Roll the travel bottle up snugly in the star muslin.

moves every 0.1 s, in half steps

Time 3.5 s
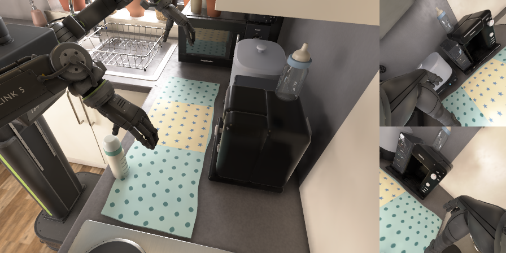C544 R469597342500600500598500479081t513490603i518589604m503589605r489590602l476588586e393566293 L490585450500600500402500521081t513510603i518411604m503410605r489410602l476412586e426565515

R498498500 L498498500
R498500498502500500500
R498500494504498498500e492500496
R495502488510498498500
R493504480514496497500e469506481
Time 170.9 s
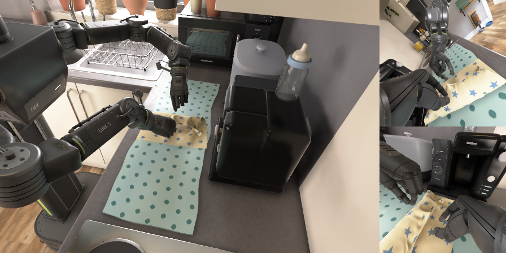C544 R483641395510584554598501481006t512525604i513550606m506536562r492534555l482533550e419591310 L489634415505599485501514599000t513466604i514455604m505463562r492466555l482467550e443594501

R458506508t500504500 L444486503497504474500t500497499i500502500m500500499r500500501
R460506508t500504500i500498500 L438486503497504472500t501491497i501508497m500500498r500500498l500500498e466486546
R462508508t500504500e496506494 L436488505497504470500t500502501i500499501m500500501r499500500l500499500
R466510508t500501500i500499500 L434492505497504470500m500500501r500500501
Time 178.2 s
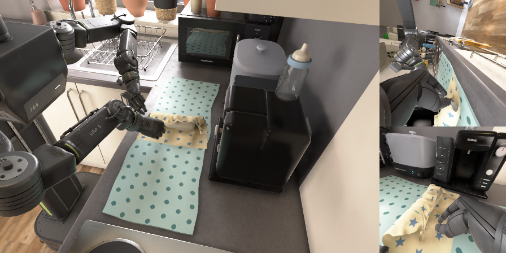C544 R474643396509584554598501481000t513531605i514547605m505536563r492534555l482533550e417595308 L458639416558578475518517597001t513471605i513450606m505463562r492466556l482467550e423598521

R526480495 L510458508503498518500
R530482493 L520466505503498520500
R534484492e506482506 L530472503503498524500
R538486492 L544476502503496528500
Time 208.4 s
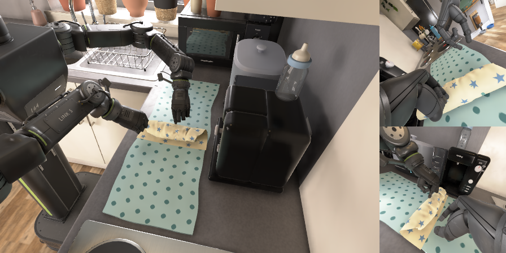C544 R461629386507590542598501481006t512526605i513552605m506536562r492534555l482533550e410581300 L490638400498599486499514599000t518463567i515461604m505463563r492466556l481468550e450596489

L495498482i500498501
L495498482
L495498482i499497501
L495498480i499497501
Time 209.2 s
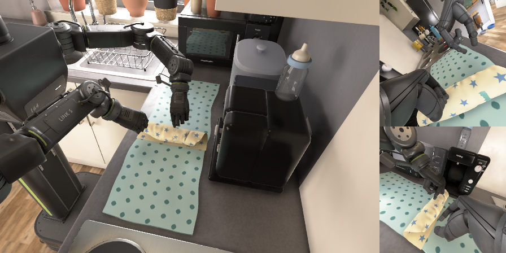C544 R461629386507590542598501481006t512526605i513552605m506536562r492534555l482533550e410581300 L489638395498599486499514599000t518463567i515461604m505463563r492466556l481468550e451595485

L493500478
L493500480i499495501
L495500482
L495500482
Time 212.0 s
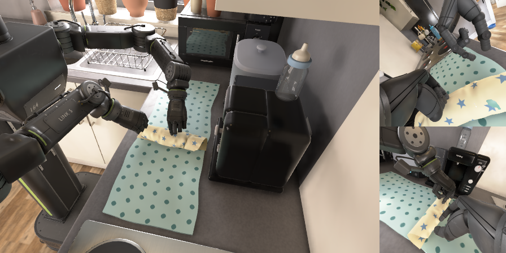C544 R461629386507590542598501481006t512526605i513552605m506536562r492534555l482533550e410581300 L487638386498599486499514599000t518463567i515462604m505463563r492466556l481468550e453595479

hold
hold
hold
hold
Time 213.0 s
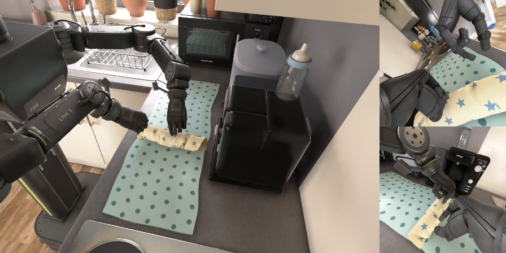C544 R461629386507590542598501481006t512526605i513552605m506536562r492534555l482533550e410581300 L487638386498599486499514599000t518463567i514460605m505463563r492466556l481468550e453595479

hold
hold
hold
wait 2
Li500501500
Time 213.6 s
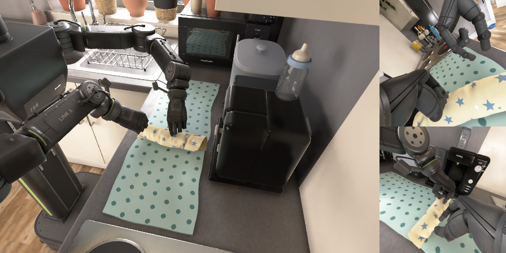C544 R461629386507590542598501481006t512526605i513552605m506536562r492534555l482533550e410581300 L487638386498599486499514599000t518463567i514458605m505463563r492466556l481468550e453595479

hold
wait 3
Li500501500
L496498498
L498498498
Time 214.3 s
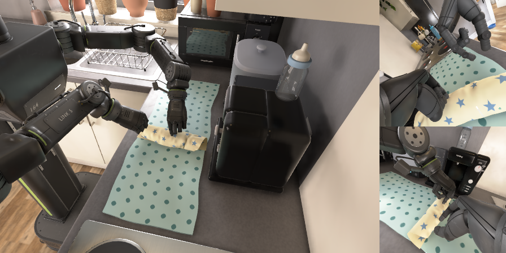C544 R461629386507590542598501481006t512526605i513552605m506536562r492534555l482533550e410581300 L487638386498599486499514599000t518463567i514460605m505463563r492466556l481468550e453595479

L498496496
L498492498
L498488498
L498482500
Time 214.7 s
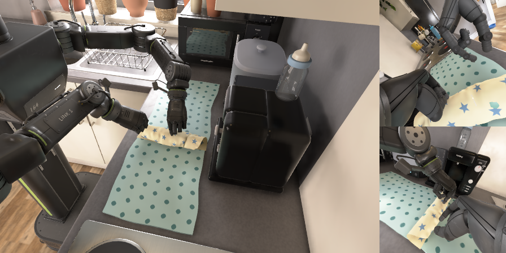C544 R461629386507590542598501481006t512526605i513552605m506536562r492534555l482533550e410581300 L487637385498599486499514599000t518463567i515461604m505463563r492466556l481468550e454594479

L498478502
L500470506
L500466510
L501462514
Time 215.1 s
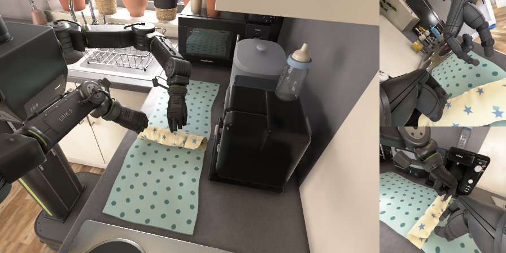C544 R461629386507590542598501481006t512526605i513552605m506536562r492534555l482533550e410581300 L488634386498599486499514599000t518463567i515461604m505463563r492466556l481468550e453593479

L501460518
L499458524
Re500500502 L499458530e495478518
L499464530
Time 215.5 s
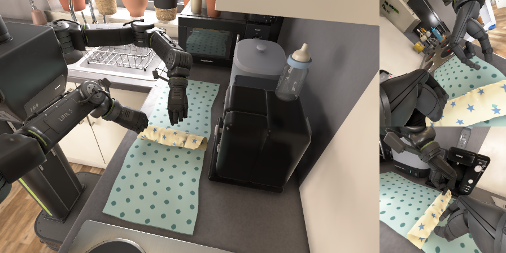C544 R461629386507590542598501481006t512526605i513552605m506536562r492534555l482533550e410581300 L488628389498599486499514599000t518463567i515461604m505463563r492466556l481468550e453590482

L497474526
hold
hold
hold
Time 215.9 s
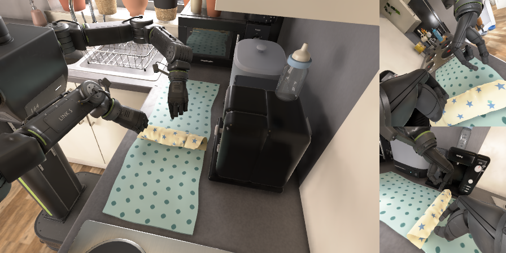C544 R461629386507590542598501481006t512526605i513552605m506536562r492534555l482533550e410581300 L488625392498599486499514599000t518463567i515461604m505463563r492466556l481468550e452589484

hold
L496504504
L494512506
L493524512
L491534516
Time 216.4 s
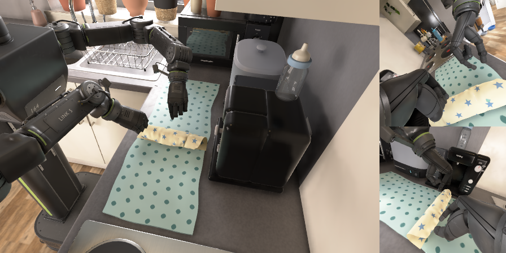C544 R461629386507590542598501481006t512526605i513552605m506536562r492534555l482533550e410581300 L488626393498599486499514599000t518463567i515461604m505463563r492466556l481468550e452589485

L491538518
L489540517
L491538512
L492536508
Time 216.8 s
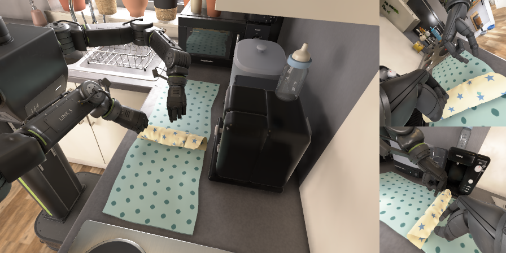C544 R461629386507590542598501481006t512526605i513552605m506536562r492534555l482533550e410581300 L487632395498599486499514599000t518463567i515461604m505463563r492466556l481468550e451592487

L494530504
L496526500
L496522496
L496518494
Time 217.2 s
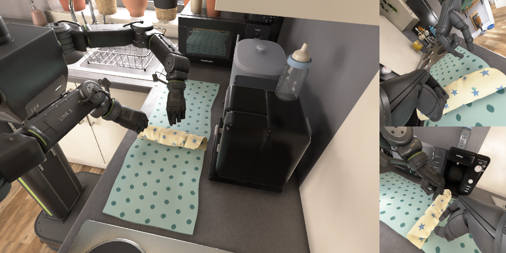C544 R461629386507590542598501481006t512526605i513552605m506536562r492534555l482533550e410581300 L486637396498599486499514599000t518463567i515461604m505463563r492466556l481468550e450595488

L496512494
L496508494
L496502492
L496500492
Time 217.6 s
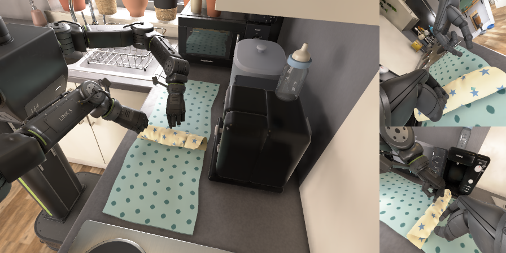C544 R461629386507590542598501481006t512526605i513552605m506536562r492534555l482533550e410581301 L486638395498599486499514599000t518463567i515461604m505463563r492466556l481468550e451596487

L498498490
L497498488
L495498486i500498501e505492488
L495498484
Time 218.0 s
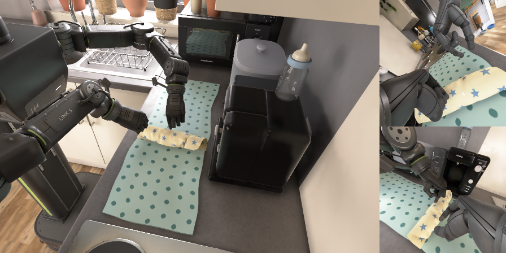C544 R461629386507590542598501481006t512526605i513552605m506536562r492534555l482533550e410581301 L486638393498599486499514599000t518463567i515461604m505463563r492466556l481468550e451595486

L493498484
L493498484i499497501
L493498484
L495498484i499497501
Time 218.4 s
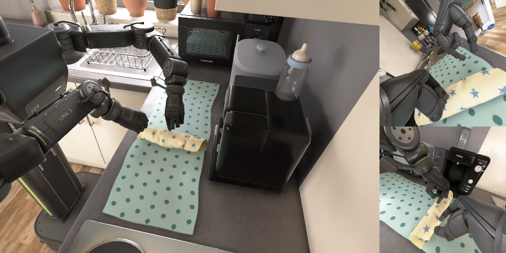C544 R461629386507590542598501481006t512526605i513552605m506536562r492534555l482533550e410581301 L485638391498599486499514599000t518463567i515460604m505463563r492466556l481468550e452594484

L495500484
L495500484
L495500484
L495500484
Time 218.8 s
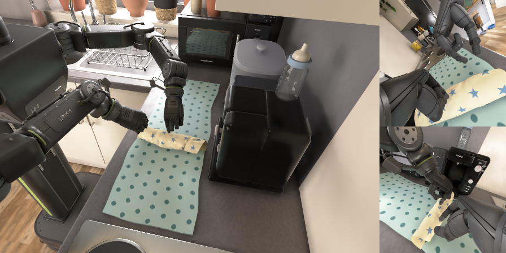C544 R461629386507590542598501481006t512526605i513552605m506536562r492534555l482533550e410581300 L485637388498599486499514599000t518463567i514460605m505463563r492466556l481468550e452594482

L497500484
L497500486
L497500486
L498502490
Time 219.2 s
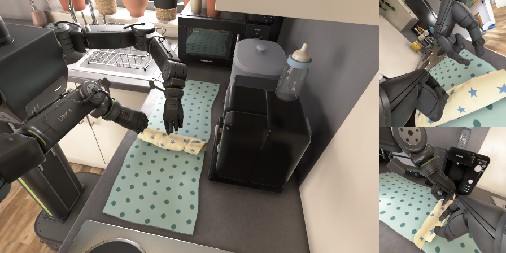C544 R461629386507590542598501481006t512526605i513552605m506536562r492534555l482533550e410581300 L484637386498599486499514599000t518463567i514459605m505463563r492466556l481468550e453594481

hold
hold
hold
L498502500
hold
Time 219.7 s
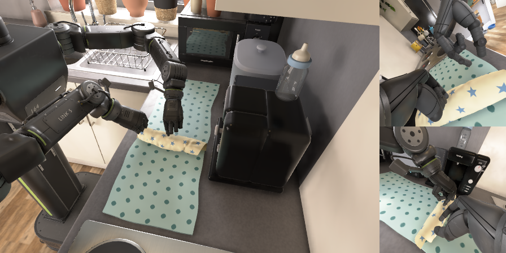C544 R461629386507590542598501481006t512526605i513552605m506536562r492534555l482533550e410581300 L484637385498599486499514599000t518463567i514459605m505463563r492466556l481468550e453594480

Li499500500
Li500501500
hold
hold
hold
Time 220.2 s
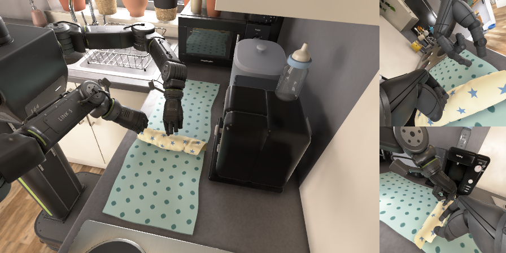C544 R461629386507590542598501481006t512526605i513552605m506536562r492534555l482533550e410581300 L484637385498599486499514599000t518463567i514460604m505463563r492466556l481468550e453594480

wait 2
L498500500i500499500
hold
L498498500
L496496500i499497501
L496494502i499496501
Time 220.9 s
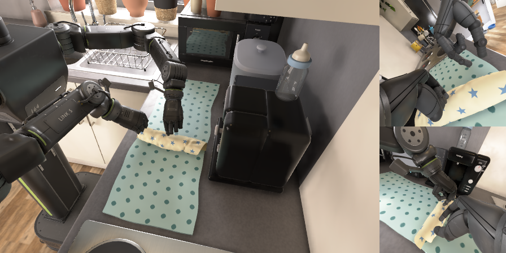C544 R461629386507590542598501481006t512526605i513552605m506536562r492534555l482533550e410581300 L484637385498599486499514599000t518463567i514460604m505463563r492466556l481468550e453594480

L496490502i500499500
L498486502i500502500
L498482500i500501500
L498474504i500501500
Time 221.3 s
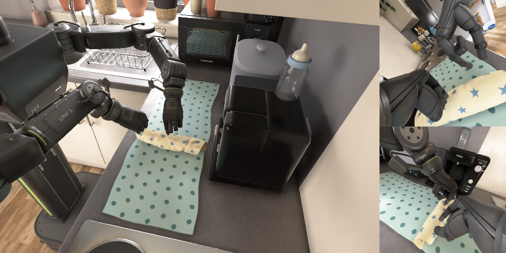C544 R461629386507590542598501481006t512526605i513552605m506536562r492534555l482533550e410581301 L484636385498599486499514599000t518463567i514459605m505463563r492466556l481468550e453593480

L498466508i500501500
L499460512
L499458516
L499458522
